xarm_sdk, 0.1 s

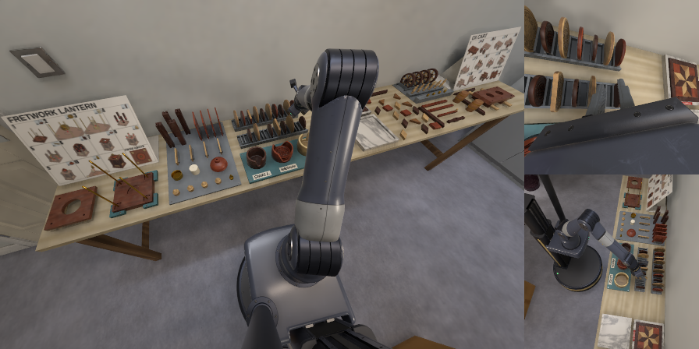R 690 -173 940, 65 -16 -74, 36 -80 49, 24. Base. Head -12 57. Camera 10 139 1486, 53 -11 -84, -20 -98 0
arm.set_servo_cartesian([689.6, -172.6, 939.8, 146.9, -27.4, 40.7])
arm.set_gripper_position(185)
base.move(0.0, 0.0, 0.0)
head.move(-11.6, 57.3)

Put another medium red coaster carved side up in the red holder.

arm.set_servo_cartesian([717.7, -186.6, 936.4, 154.4, -30.2, 32.0])
base.move(0.2, 0.0, 0.0)
